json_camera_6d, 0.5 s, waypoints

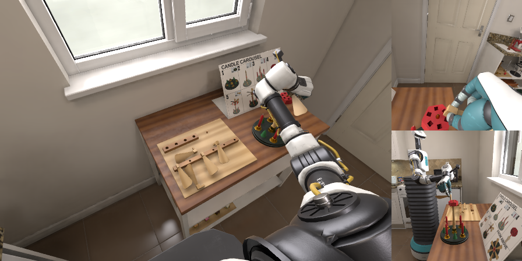R 407 -157 787, 16 25 96, 98 -15 -12, 2, tips 16 34 124, 16 57 125, 7 45 63, -10 43 56, -22 42 51. Base. Head -28 49. Camera 1560, 0 -66 -75
{"arm": {"position": [0.407, -0.157, 0.787], "rotation": [-0.111, -0.956, 0.270, 0.981, -0.149, -0.122], "gripper": 0.002, "thumb": [0.016, 0.034, 0.124], "index": [0.016, 0.057, 0.125], "middle": [0.007, 0.045, 0.063], "ring": [-0.010, 0.043, 0.056], "little": [-0.022, 0.042, 0.051]}, "base": [0.000, 0.000, 0.000], "head": [-0.487, 0.850]}

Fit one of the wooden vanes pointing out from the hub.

{"arm": {"position": [0.405, -0.151, 0.789], "rotation": [-0.146, -0.945, 0.294, 0.978, -0.183, -0.101], "gripper": 0.000, "thumb": [0.017, 0.044, 0.122], "index": [0.018, 0.047, 0.122], "middle": [0.007, 0.045, 0.063], "ring": [-0.011, 0.043, 0.056], "little": [-0.022, 0.042, 0.051]}, "base": [0.000, 0.000, 0.000], "head": [-0.486, 0.850]}
